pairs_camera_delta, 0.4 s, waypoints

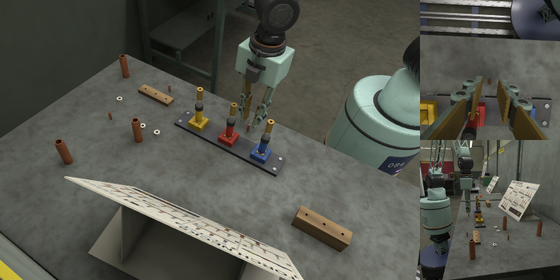R 126 -72 896, -5 65 76, 80 49 -36, 29. Base. Camera 699, 6 -64 -76

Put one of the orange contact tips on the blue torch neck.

position x=+1 y=+1 z=+2 rotation rx=+0.4 ry=-0.3 rz=+0.4 | base forward=+0 left=+0 turn_left=+0.0
